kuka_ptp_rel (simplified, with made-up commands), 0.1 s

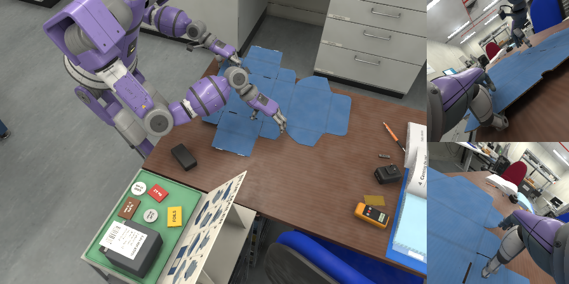R joints 60 6 -53 90 -4 -80 52, 548 40 785, 9 -1 -100, 100 2 9, 96, tips 17 -11 124, 21 105 124, 4 107 126, -13 107 121. L joints -22 11 16 132 36 -25 -20, 307 262 759, 39 -3 -92, -92 7 -39, 26, tips 18 -18 106, 16 -76 108, 6 -43 75, -10 -41 66. Torso joints 410. Base. Camera 768 -764 1771, -29 52 -80, 90 44 -4

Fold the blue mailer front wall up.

R: PTP_REL {A1 0.54, A2 1.25, A3 -0.96, A4 1.29, A5 2.89, A6 0.87, A7 -1.74}
